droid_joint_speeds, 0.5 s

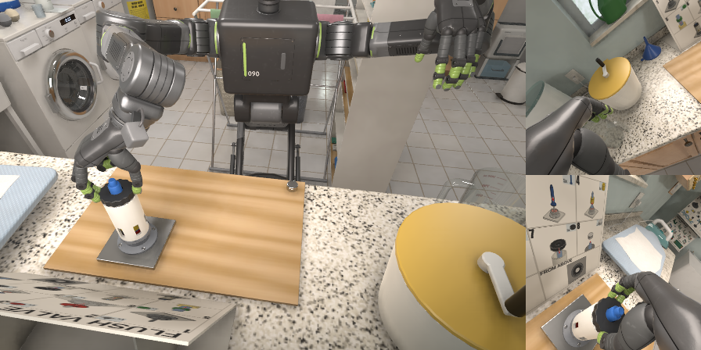R joints 117 18 -102 53 -107 108 -75, 646 -253 165, 0 0 -100, 20 -98 0, 50, tips 15 15 125, 24 80 126, 6 81 125, -10 41 57, -21 41 52. L joints 123 64 -65 106 -91 106 -139, 431 320 306, 0 0 -100, -100 0 0, 96, tips 15 12 123, 21 -106 124, 4 -106 125, -13 -107 122, -28 -104 102. Torso joints 207. Camera 1012 11 555, -73 -1 -68, -3 100 1

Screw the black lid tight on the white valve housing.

[0.08, -0.04, -0.18, -0.05, 0.16, -0.04, 0.04, 0.32, -0.001, -0.029, 0.001, 0.000, 0.025, 0.000, 0.000, 0.024, 0.002, 0.000, -0.001, 0.006, -0.001, -0.001, 0.004, 0.03, 0.00, -0.01, -0.01, 0.01, 0.00, 0.00, 0.00, 0.000, 0.000, 0.000, 0.000, 0.000, 0.000, 0.000, 0.000, 0.000, 0.000, 0.000, 0.000, 0.000, 0.000, 0.000, -0.004]
